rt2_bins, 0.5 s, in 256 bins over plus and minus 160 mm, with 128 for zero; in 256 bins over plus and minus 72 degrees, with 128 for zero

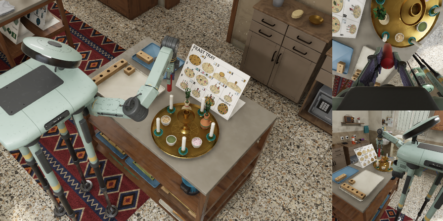R 617 -243 1100, 0 1 -100, -87 -49 -1, 26. Base. Camera -315 -1086 2377, 46 43 -78, 69 -73 1

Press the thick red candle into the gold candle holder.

0 112 38 133 128 128 128 219 128 128 128
